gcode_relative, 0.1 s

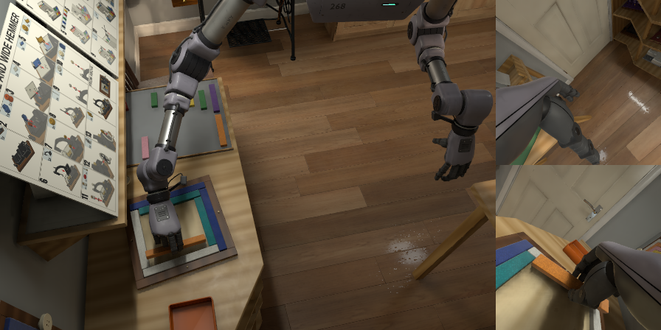R 457 -504 862, 34 0 -94, 88 36 32, 21, tips 14 27 124, 22 63 125, 5 63 125, -12 41 61, -27 39 54. L 223 299 915, -38 0 -92, -92 -1 38, 96, tips 15 12 123, 26 -105 124, 5 -106 125, -16 -106 122, -40 -102 103. Base. Camera 891 -280 1881, -57 -1 -82, 2 100 -3

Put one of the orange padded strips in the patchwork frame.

T1 G91 G1 X0.5 Y-0.3 Z-2.0 A0.0 B0.8 C0.0 S6.1
